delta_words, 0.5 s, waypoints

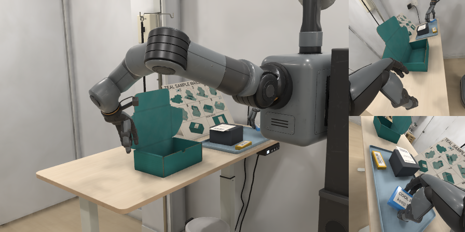R 408 448 1824, 0 100 -1, -100 0 0, 52, tips 17 12 124, 27 81 125, 6 81 124, -16 82 121. L -156 354 1228, 18 98 -2, -7 -1 -100, 70, tips 17 -3 124, 28 -90 125, 6 -90 125, -16 -90 121. Base. Camera 1392, -1 21 98, 100 3 0

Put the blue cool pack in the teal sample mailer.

R left 77 up 67 near 67 ccw 9 close 16t502530494i499483498m500492499r500496500 L left 1 tipaway 0 open 1t500500500i500500500r500500500
